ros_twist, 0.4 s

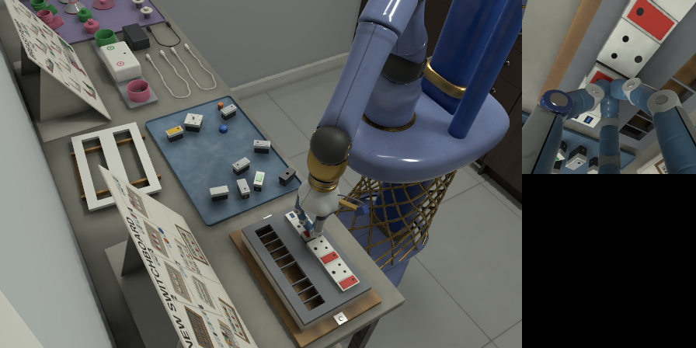R 458 227 90, 0 1 -100, 100 4 0, 0, tips 0 -5 147, 6 5 147, -6 4 147. Base. Camera 892 677 927, -36 -57 -74, -87 49 5

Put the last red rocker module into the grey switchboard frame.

twist: {linear: {x: 0.001, y: 0.000, z: -0.016}, angular: {x: 0.00, y: 0.00, z: 0.00}}
gripper: {position: 0.000}
thumb: {thumb_x: 0.000, thumb_y: 0.000, thumb_z: 0.000}
index: {index_x: 0.000, index_y: 0.000, index_z: 0.000}
middle: {middle_x: 0.000, middle_y: 0.000, middle_z: 0.000}
cmd_vel: {linear: {x: 0.000, y: 0.000}, angular: {z: 0.000}}
